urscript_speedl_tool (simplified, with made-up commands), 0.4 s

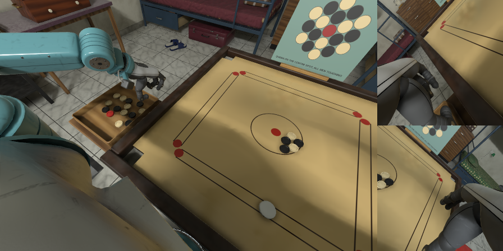R 398 274 51, 0 100 0, 67 0 74, 96, tips 15 -12 123, 21 106 124, 4 106 125. L -127 376 411, 0 100 0, -64 0 -77, 25, tips 16 -19 107, 16 -74 108, 6 -44 74. Camera 1144, 0 81 59, 100 0 0

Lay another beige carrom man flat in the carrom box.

right: speedl(in_tool([0.000, 0.000, 0.000, 0.00, 0.00, 0.00]), a=5)
right: rq_move(0)
right: set_thumb([0.000, 0.000, 0.000])
right: set_index([0.000, 0.000, 0.000])
right: set_middle([0.000, 0.000, 0.000])
left: speedl(in_tool([0.147, -0.173, -0.005, -0.01, 0.01, 0.64]), a=5)
left: rq_move(188)
left: set_thumb([0.000, 0.000, 0.000])
left: set_index([0.000, 0.000, 0.000])
left: set_middle([0.000, 0.000, 0.000])
